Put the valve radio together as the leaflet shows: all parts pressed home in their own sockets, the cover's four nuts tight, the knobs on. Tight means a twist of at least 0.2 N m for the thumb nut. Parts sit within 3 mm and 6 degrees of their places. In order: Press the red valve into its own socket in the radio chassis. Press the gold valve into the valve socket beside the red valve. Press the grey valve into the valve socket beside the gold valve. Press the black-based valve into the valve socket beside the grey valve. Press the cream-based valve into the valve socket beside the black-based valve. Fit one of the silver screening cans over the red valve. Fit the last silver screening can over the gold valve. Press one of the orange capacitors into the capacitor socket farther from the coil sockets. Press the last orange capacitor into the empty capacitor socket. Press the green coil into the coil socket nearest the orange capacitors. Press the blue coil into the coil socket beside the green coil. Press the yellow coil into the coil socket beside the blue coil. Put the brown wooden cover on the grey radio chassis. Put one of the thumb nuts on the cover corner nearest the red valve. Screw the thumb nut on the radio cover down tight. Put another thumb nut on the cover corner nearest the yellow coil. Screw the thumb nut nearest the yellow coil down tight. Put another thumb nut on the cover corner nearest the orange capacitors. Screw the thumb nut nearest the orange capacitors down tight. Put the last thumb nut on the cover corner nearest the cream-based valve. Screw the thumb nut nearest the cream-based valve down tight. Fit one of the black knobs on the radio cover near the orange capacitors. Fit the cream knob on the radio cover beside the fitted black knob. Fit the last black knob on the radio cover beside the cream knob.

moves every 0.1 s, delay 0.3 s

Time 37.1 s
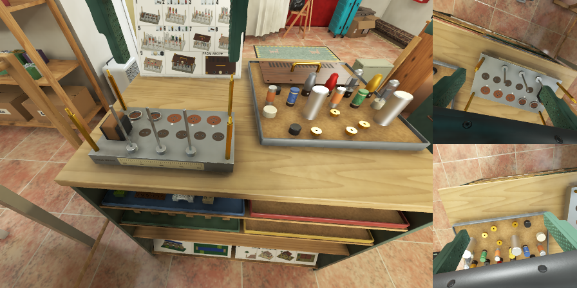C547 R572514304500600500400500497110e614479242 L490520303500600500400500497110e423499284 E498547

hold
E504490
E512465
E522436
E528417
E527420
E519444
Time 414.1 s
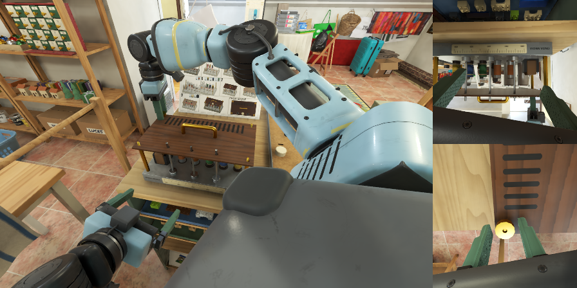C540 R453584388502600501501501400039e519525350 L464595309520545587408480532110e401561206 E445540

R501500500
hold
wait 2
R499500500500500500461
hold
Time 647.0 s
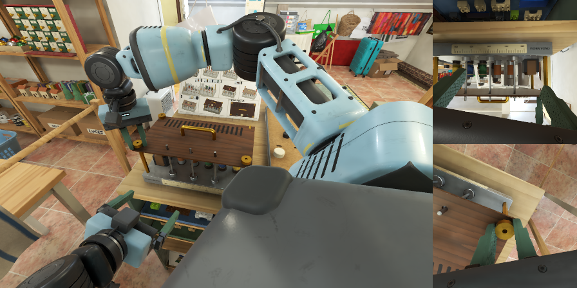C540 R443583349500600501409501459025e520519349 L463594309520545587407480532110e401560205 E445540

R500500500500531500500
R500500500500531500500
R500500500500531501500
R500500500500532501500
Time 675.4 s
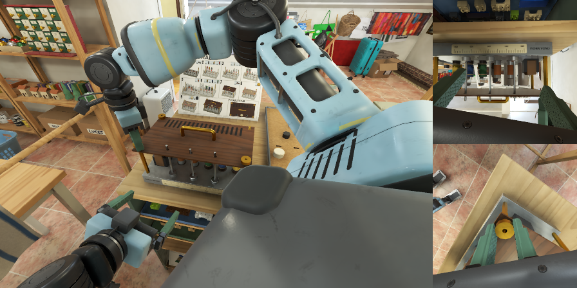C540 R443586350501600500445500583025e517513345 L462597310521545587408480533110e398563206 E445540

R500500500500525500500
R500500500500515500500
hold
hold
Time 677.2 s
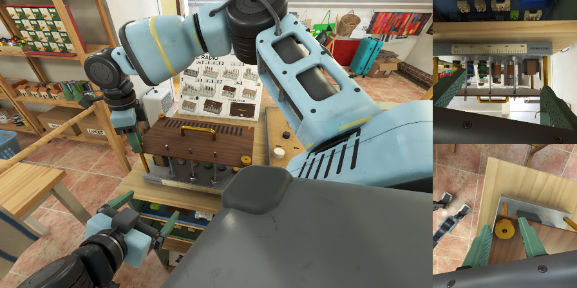C540 R443586350501600500474501597040e517511344 L462597310521545587408480533110e398563206 E445540

R500500500500470500500
R500500500500469500500
R500500500500469499500
R500500500500469499500
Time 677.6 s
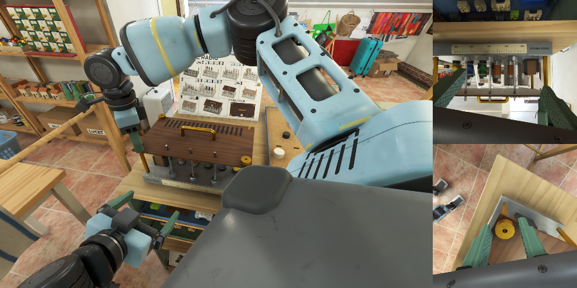C540 R443586350501600500450500587040e517512344 L462597310521545587408480533110e398563206 E445540

R500500500500470500500
R500501500500470500500
R500500500500469500500
R500500500500469500500
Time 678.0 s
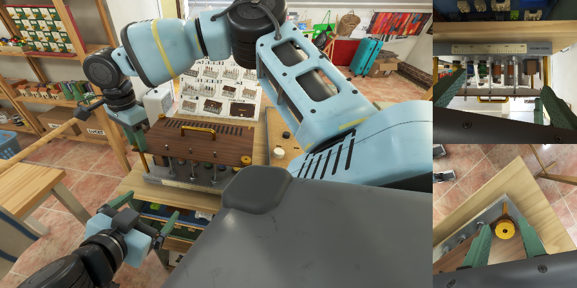C540 R443586350502600500417501555040e517514345 L462597310521545587408480533110e398563206 E445540

R500500500500469499500
R500500500500469499500
R500500501500470500500
R500501501500470500500
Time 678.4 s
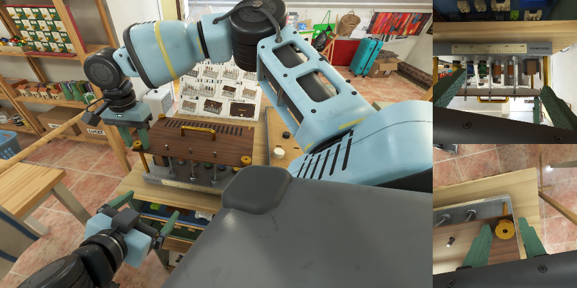C540 R443586350501600501401501513040e518515346 L462597310521545587408480533110e398563206 E445540

R500500500500469500500
R500499499500469500500
R500500500500469499500
R500501500500473499500
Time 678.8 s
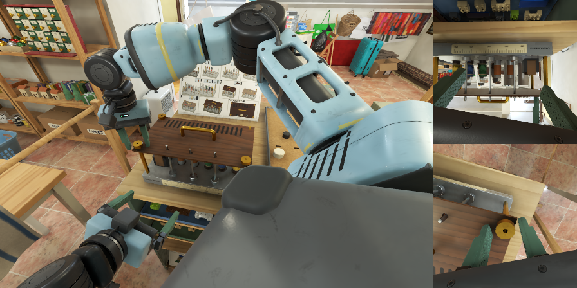C540 R443586350501600502405502467040e518517347 L462597310521545587408480533110e398563206 E445540

R500500500500485500500
hold
hold
hold
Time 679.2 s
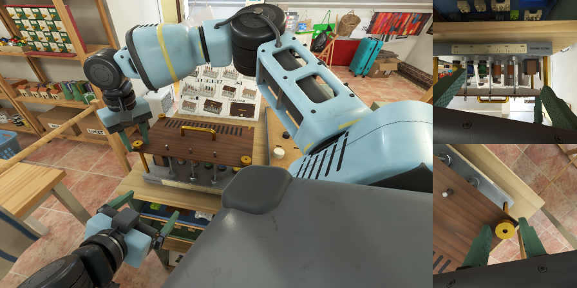C540 R443586350501600502427502432040e518518347 L462597310521545587408480533110e398563206 E445540

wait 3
R500500500500500500497
hold
hold
R500500500500500500497
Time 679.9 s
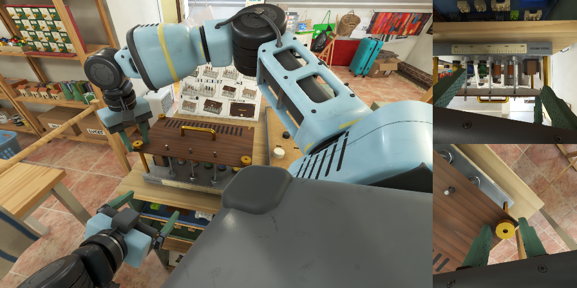C540 R443586350501600502427502432040e519518348 L462597310521545587408480533110e398563206 E445540

hold
R500500500500500500497
hold
R500500500500500500497
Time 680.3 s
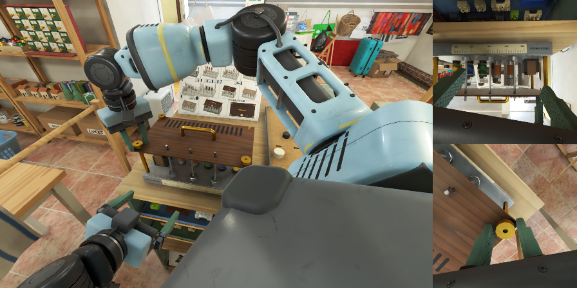C540 R443586350501600502427502432034e519518348 L462597310521545587408480533110e398563206 E445540

hold
R500500500500500500497
hold
R500500500500500500497
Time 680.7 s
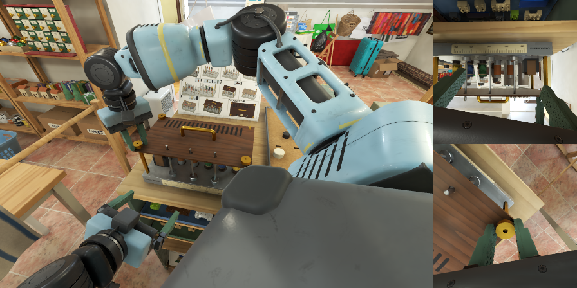C540 R443586350501600502427502432028e519518348 L462597310521545587408480533110e398563206 E445540

hold
R500500500500500500497
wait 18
R501500500500504500500
R500500500500518500500
R500500500500531500500
R500500500500536500500
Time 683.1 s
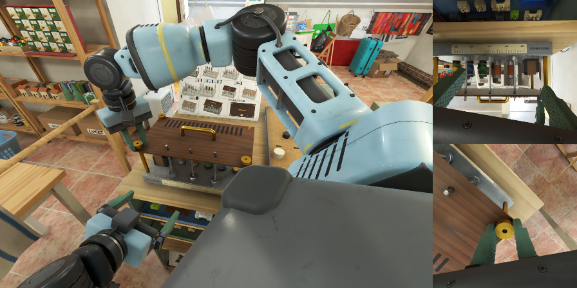C540 R443586350500600502427502432025e519518348 L462597310521545587408480533110e398563206 E445540

R500500500500537500500
R500500500500537500497
R500500500500537500500
R500500500500537501500
